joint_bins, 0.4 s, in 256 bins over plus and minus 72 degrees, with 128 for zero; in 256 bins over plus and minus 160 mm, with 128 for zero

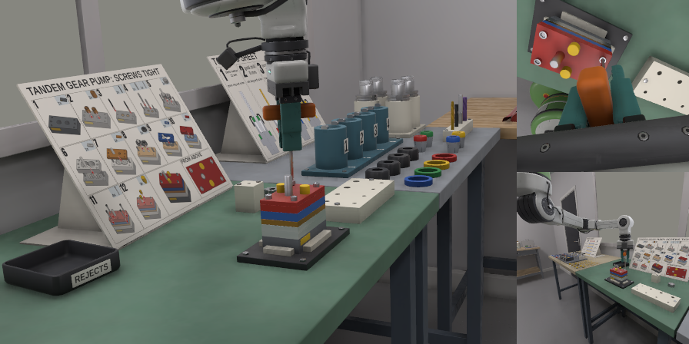R joints -14 83 94 105 -82 -88 77, 658 -277 995, 0 0 -100, 20 -98 0, 21. Torso joints 483. Base. Camera 612 724 1169, 10 -97 -21, -99 -8 -6

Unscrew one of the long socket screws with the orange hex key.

128 123 124 128 132 123 39 0 128 128 128 128
